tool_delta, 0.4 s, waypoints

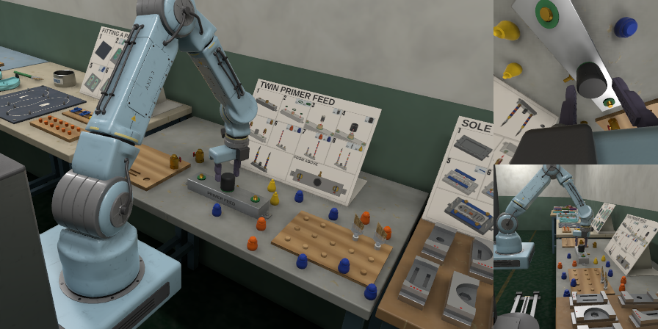R 5 578 1027, 0 100 0, -82 0 -57, 50. Base. Camera 662, 3 47 88, 100 -7 0

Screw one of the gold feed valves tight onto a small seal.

R486503460500500489500 B500500500
